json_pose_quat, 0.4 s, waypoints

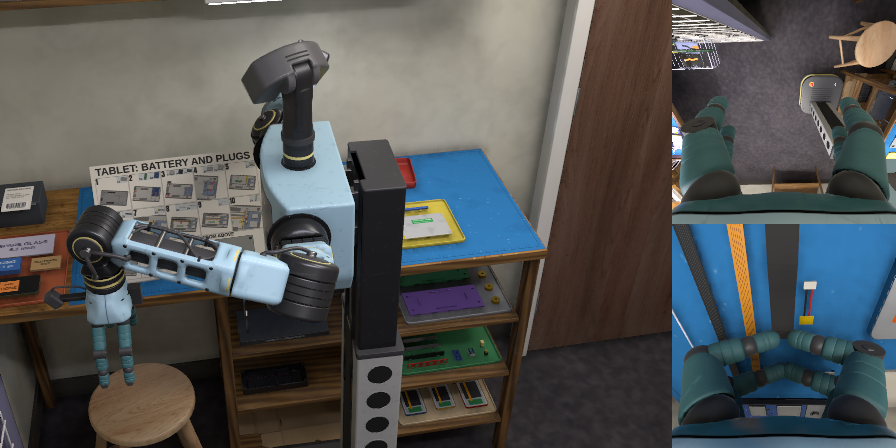R 78 -607 846, 5 -1 -100, -2 100 -1, 6, tips 19 -11 108, 19 11 109, -19 5 107, -19 -5 107. L 387 409 1288, 0 0 -100, 0 -100 0, 112, tips 19 66 131, 19 -66 131, -19 -66 131, -19 66 131. Base. Camera 205 1411 2227, -13 -80 -59, -99 16 1
{"right": {"position": [0.078, -0.607, 0.846], "rotation": [0.025, -0.010, 1.000, -0.004], "gripper": 0.006, "thumb": [0.019, -0.011, 0.108], "index": [0.019, 0.011, 0.109], "middle": [-0.019, 0.005, 0.107], "ring": [-0.019, -0.005, 0.107]}, "left": {"position": [0.387, 0.409, 1.288], "rotation": [0.001, 1.000, 0.000, -0.001], "gripper": 0.112, "thumb": [0.019, 0.066, 0.131], "index": [0.019, -0.066, 0.131], "middle": [-0.019, -0.066, 0.131], "ring": [-0.019, 0.066, 0.131]}, "base": [0.000, 0.000, 0.000]}

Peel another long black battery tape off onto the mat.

{"right": {"position": [0.078, -0.606, 0.845], "rotation": [0.026, -0.010, 1.000, -0.004], "gripper": 0.014, "thumb": [0.019, -0.015, 0.109], "index": [0.019, 0.016, 0.109], "middle": [-0.019, 0.014, 0.109], "ring": [-0.019, -0.014, 0.109]}, "base": [0.000, 0.000, 0.001]}
